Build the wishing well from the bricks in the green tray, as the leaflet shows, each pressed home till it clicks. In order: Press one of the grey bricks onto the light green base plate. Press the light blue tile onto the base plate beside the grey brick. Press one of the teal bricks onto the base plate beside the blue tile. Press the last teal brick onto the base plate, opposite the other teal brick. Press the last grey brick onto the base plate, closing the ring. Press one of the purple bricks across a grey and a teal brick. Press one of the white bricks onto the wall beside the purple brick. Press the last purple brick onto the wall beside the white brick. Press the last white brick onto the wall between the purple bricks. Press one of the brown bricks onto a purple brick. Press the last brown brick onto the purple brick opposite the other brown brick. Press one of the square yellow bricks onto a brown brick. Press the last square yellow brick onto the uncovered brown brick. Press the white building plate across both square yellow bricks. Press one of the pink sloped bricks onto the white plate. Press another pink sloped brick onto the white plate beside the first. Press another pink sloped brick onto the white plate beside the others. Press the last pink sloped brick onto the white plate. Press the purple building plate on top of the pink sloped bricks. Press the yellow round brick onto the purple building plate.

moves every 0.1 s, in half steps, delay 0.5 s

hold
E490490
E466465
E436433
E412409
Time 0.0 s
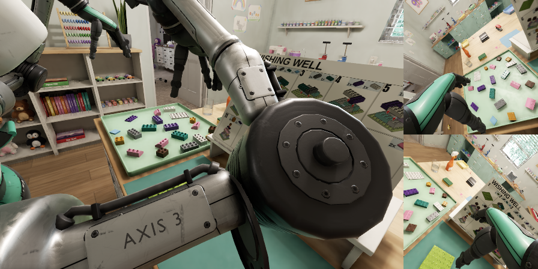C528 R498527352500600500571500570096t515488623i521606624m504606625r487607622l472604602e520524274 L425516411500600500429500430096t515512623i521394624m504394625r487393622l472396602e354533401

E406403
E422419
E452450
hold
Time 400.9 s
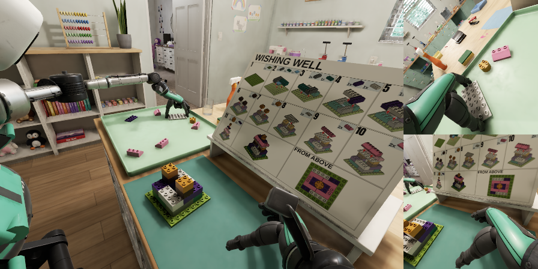C528 R528581303451572550571500570096t515488623i521606624m504606625r487607622l472604602e492533191 L472593467501600504404502471093t514508624i524399626m506401625r490459564l479461557e387544403

hold
Lr499499498l500499498
L503508500500500500500
L503510500500500503500
L503512500500500503500
hold
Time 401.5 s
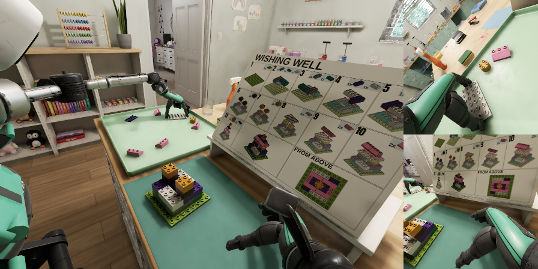C528 R528581303451572550571500570096t515488623i521606624m504606625r487607622l472604602e492533191 L472593467501600504404502471092t514508623i524399626m506401625r491460559l479460553e387544403

hold
hold
L501504502i500502500r500499499l500499500
L501506502
hold
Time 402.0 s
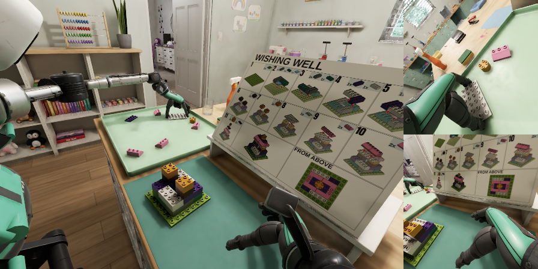C528 R528581302451572550571500570096t515488623i521606624m504606625r487607622l472604602e492533191 L472593467500600505404502471092t514507624i524399626m506401624r490459558l478459552e388543403

L500502500
L500500500
L502496499
L502492499
L499490498t499491502m500507501
L499492498
hold
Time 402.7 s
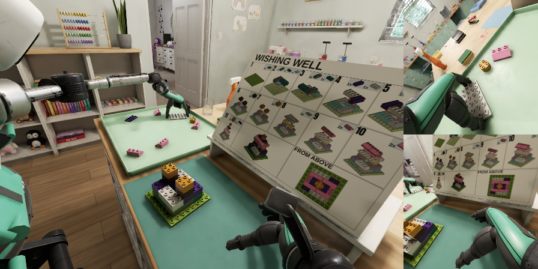C528 R529581303451572550571500570096t515488623i521606624m504606625r487607622l472604602e492533191 L472593467500600505404501471091t515506624i524399625m506400625r490458557l478458552e388543403

hold
hold
hold
hold
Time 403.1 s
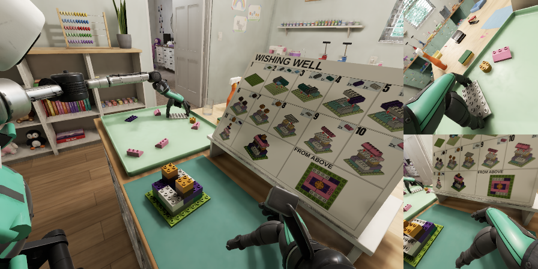C528 R529581303451572550571500570096t515488623i521606624m504606625r487607622l472604602e492533191 L472592467500600504404501471089t515504624i524399625m506400625r490458557l478458552e388543403

hold
hold
hold
hold
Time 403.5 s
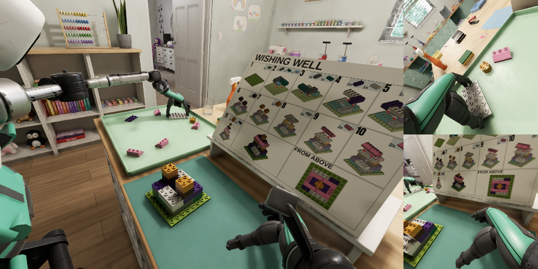C528 R529581303451572550571500570096t515488623i521606624m504606625r487607622l472604602e492533191 L472591467500600504404501471089t514504625i524400626m506401625r490458557l478458552e388543403

hold
hold
hold
Lt500493501i500503501
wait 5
L498496501
L498494501
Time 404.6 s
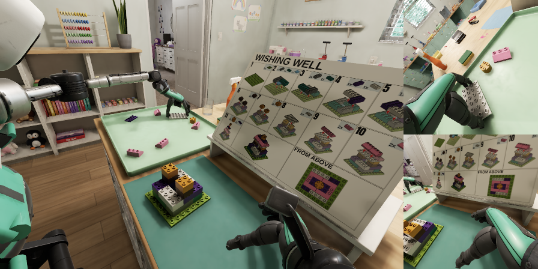C528 R529581303451572549571500570096t515488623i521606624m504606625r487607622l472604602e492533191 L472591467500600504404501471088t514504625i524400626m506401625r490458557l478458552e388543403

L500492500
L500490500m500503500
L501490502i500502501
L500490500t501495500i500499500
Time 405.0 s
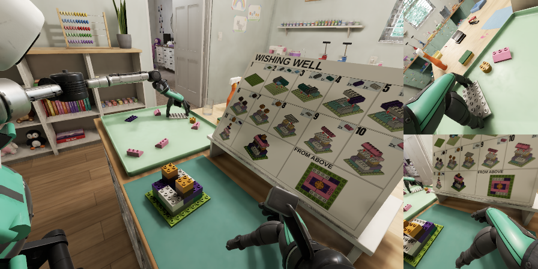C528 R529581303451572550571500570096t515488623i521606624m504606625r487607622l472604602e492533191 L472591467500600504404501471087t514504625i524401626m506402626r490458557l478458552e388542403

Li500499500m500501500
L500500500t501502499i500499499m500505500r500502509l501503507
L500502500t500501499i500498499
Lt500500499m500505500
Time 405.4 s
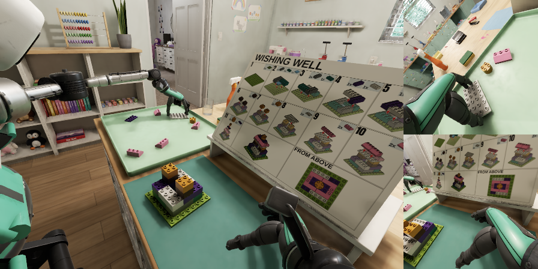C528 R529581303451572549571500570096t515488623i521606624m504606625r487607622l472604602e492533191 L472589467500600504404501471079t514498626i524402627m506406626r490458557l478458552e388542403

Lt500497499i500497498m500505499l500500502
Lt500496500i500496498m500505500
Lt500495500i500495498m500505500
Lt500495500i500491497m500505500
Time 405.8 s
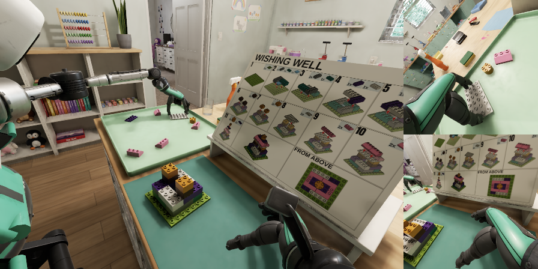C528 R529581303451572550571500570096t515488623i521606624m504606625r487607622l472604602e492533191 L472589467500600504404501471075t515497625i524403627m506409626r490460562l479460556e388541403

Lt500496500m500505500
Lt500496500m500505500
Lt500496500m500505500
Lm500504500
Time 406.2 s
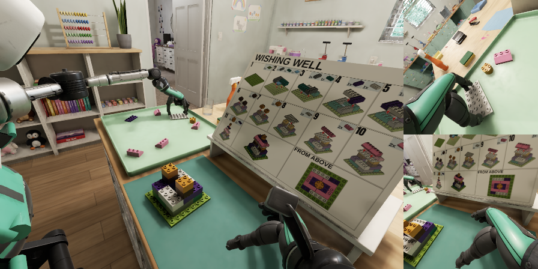C528 R529581303451572549571500570096t515488623i521606624m504606625r487607622l472604602e492533191 L472589467500600504404501471067t515493624i523405627m506416625r490460566l479461559e388542403

Lt500500501i500495499m500506499
Lt500509501i497495498m499519489
Lt500516501i494495498m499527473
Lt501517500i494497499m500527458
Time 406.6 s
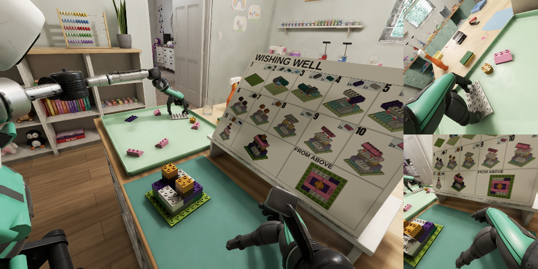C528 R529581303451572549571500570096t515488623i521606624m504606625r487607622l472604602e492533191 L472589467500600504404501471062t515488624i523400626m506422625r490460566l479461559e388542403

Lt500516498i495499499m501514462
Lt500511498m501505480
Lm500501491
Lm500500496
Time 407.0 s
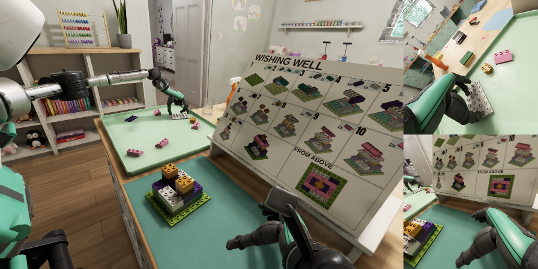C528 R529581303451572549571500570096t515488623i521606624m504606625r487607622l472604602e492533191 L472589467500600504404501471061t515495626i520396625m505442613r490460566l479461559e388542403

hold
hold
hold
hold
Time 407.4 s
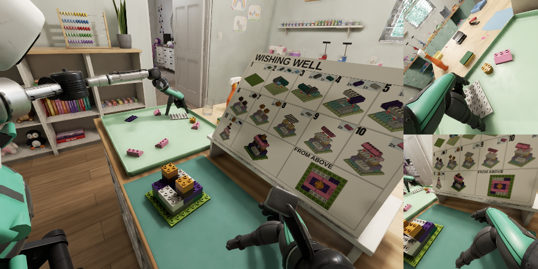C528 R529581303451572549571500570096t515488623i521606624m504606625r487607622l472604602e492533191 L472589467500600504404501471068t515511623i515399625m506457577r490460566l479461559e388542403

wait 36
L501500502499500498500
L504502505496500495500
L505504503495502497500
L505506503
L504508502499500498500
L503510500
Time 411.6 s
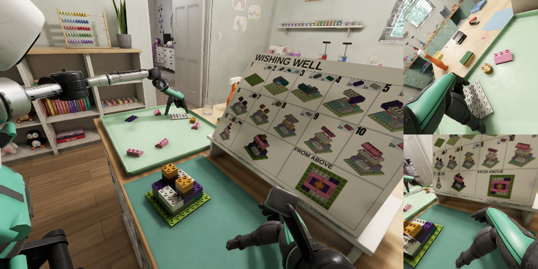C528 R529581303451572549571500570096t515488623i521606624m504606625r487607622l472604602e492533191 L472589467500600504404501471069t515512623i515399625m506456574r490460566l479461559e388542403

L500510500
L500508500
L500506500
L500504497
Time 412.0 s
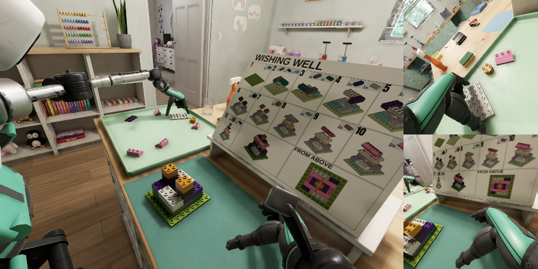C528 R529581303451572549571500570096t515488623i521606624m504606625r487607622l472604602e492533191 L473590468502600501404502472069t515512623i515399625m506456574r490460566l479461559e391543402

L499504498
hold
hold
hold
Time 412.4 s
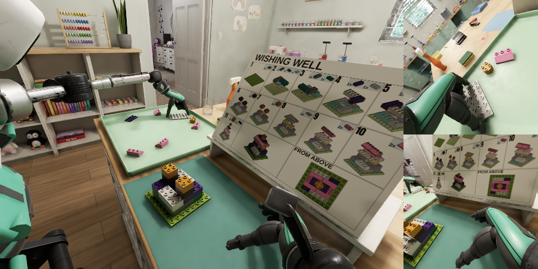C528 R529581303451572549571500570096t515488623i521606624m504606625r487607622l472604602e492533191 L473592468502600501404502472069t515512623i515399625m506456574r490460566l479461559e392543402

hold
L500500500
L500502500
L500504500
L500504500
L500504500
hold
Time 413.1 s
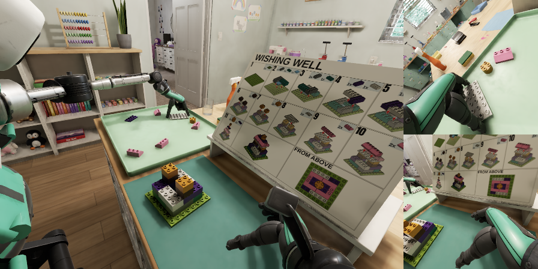C528 R529581303451572549571500570096t515488623i521606624m504606625r487607622l472604602e492533191 L473593468502600501404502472069t515512623i515399625m506456574r490460566l479461559e391544402

hold
Lt500496501i500502500
L498504501501500502500t500495501i500504500
L498504501500500503500t500493502i500503500
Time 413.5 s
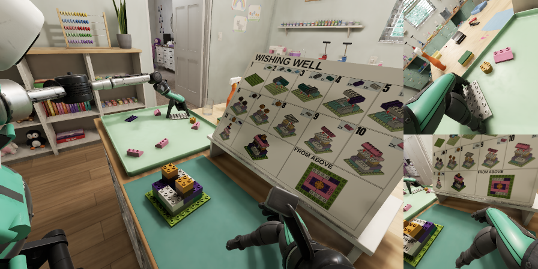C528 R529581303451572550571500570096t515488623i521606624m504606625r487607622l472604602e492533191 L474593468502600501404502472070t515513623i515399625m506456574r490460566l479461559e392544402

L498506501t500490501i500500499
Lt500492502r500500499
Lt500489503i500504501m500500497r500500497l500500498
Li500504501l501500497
Li500505501m500500497r500500497
L498508501m500500497r500500497l501499497
